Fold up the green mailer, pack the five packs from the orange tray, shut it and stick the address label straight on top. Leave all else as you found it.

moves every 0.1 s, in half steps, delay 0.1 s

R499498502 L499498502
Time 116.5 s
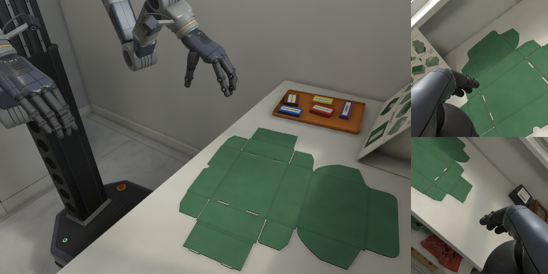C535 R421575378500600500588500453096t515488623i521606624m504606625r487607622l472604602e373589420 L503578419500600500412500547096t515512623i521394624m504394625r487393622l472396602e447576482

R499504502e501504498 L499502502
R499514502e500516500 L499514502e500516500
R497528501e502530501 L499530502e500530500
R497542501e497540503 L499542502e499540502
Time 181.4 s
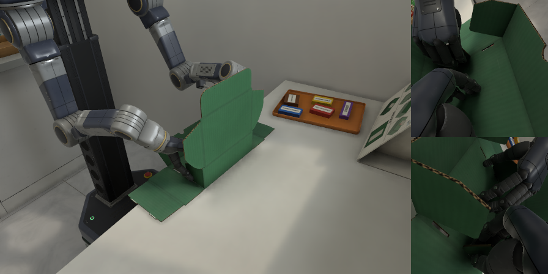C535 R490636400530591470572500570000t511540624i521553625m503553626r487553622l470552610e400616434 L506637432501600499547501588088t514504625i521403626m506398624r488400622l473402605e480609512

Lt501498500i500501500r500504500l500502501
L503494503t501487500i500507500m498503501r500506500l500503502
Rl504496498 L503450503t502474500i500513501m498507501
Ri500497499r501497499 L501410503499494502500t503463497i500519501m499511501
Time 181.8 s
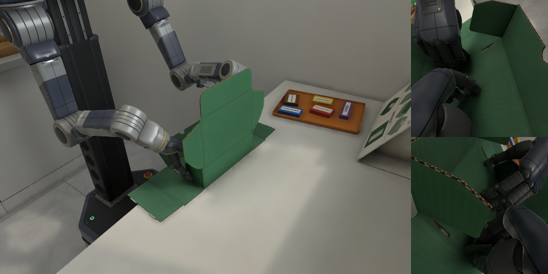C535 R489636400530591470572500570000t512539624i520552624m504552626r487552622l472551610e399616434 L506635432500600500547500588079t514497625i521407626m505400625r488405622l473404607e480609512

Rm500495498 L495396507497490501500t502467494i500518499m500512500r500505500l500503501
Rl502498499 L490418513495484502500t499507499i500496499m500503500r500504500l500510502
L485452520491474505500t499516501i500498499m500507500r500512500l500511502
L483478525491468507500t499516502i500500499m500504500r500512500l500510501
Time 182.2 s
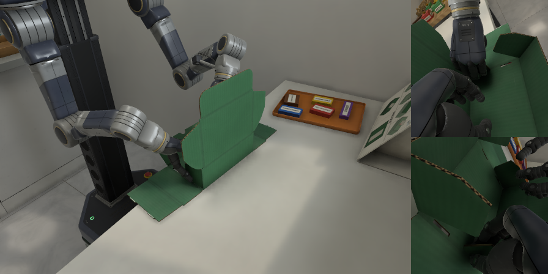C535 R489636400529591470572500569000t512539624i520552624m504552626r488552622l472552610e399616434 L505616434498600496535505594050t515478624i521417626m504410626r488411622l473414609e481608511

L483490525489466506500t500506501i500505500m500511500
L484498523489466506500t500502500i500503500l500503500
L481502524491468505500
L481502524491468505500
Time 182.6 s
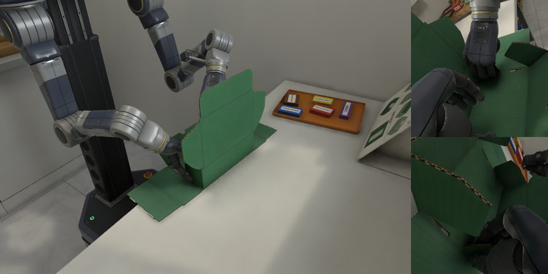C535 R489636400529591470572500569000t512539624i520552624m504552626r488552622l472552610e399616434 L501614440496599487510514599048t515484624i521422626m504421626r488421622l473419609e471614518

L481504524489466506500
L481504524489466506500
Rt506514495l502498499 L481502524490468504500
L482502523490468504500
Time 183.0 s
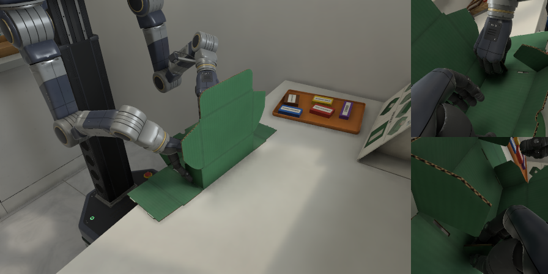C535 R489636400529591470572500569000t512539624i520552624m504552626r488552622l472552610e399616434 L498615444496598479487521597048t515484624i521422626m504421626r488421622l473419609e460617525

L481502524490468504500
L481502524490468504500
L481502524489466506500
L481502524489466506500
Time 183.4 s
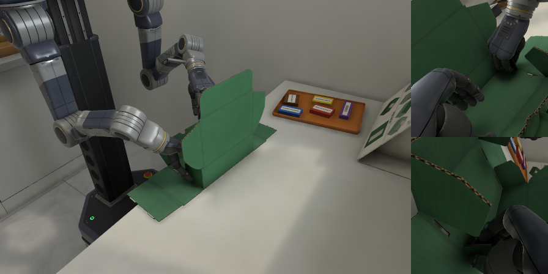C535 R489636400529591470572500569000t513539624i520552624m504552626r488552622l473552610e399616434 L494615450499595469460528587048t515484624i521422626m504421626r488421622l473419609e442618536

L481502524490468504500
L484504523491468505500
Rt507515495m501494497l501499499 L484506522491466507500
L487522510490470504500e436472533
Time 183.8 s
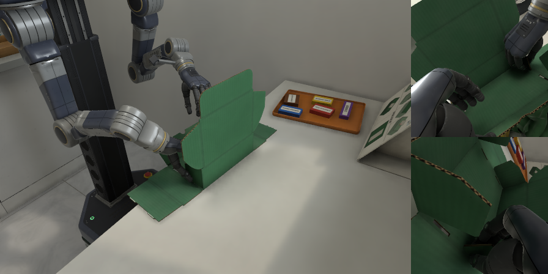C535 R489636400529591470572500569000t513539624i520552624m504552626r488552622l473552610e399616434 L490616455504592462438532572048t515484624i521422626m504421626r488421622l473419609e427613545

L489546495492476503500
L493544491495486502500
L496520494
hold
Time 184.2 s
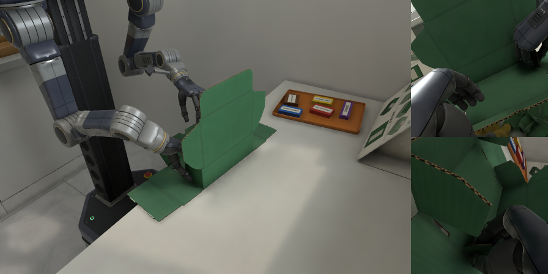C535 R489636400529591470572500569000t513539624i520552624m505552626r488552622l473552609e399616434 L489623454507591458430534562048t515484624i521422626m504421626r488421622l473419609e420610548

hold
L501516492
L504532484500502500500
Rr500496498l501500500 L508540482500504500500
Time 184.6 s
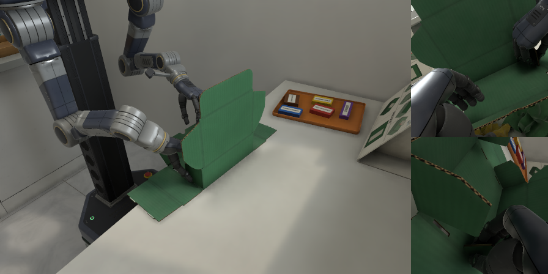C535 R489636400529591470572500569000t513539624i520552624m505552626r488552622l473552609e399616434 L490626452507591458430534563048t515484624i521422626m504421626r488421622l473419609e420610548

L507538483500504500500
L504522491
L499506497
hold
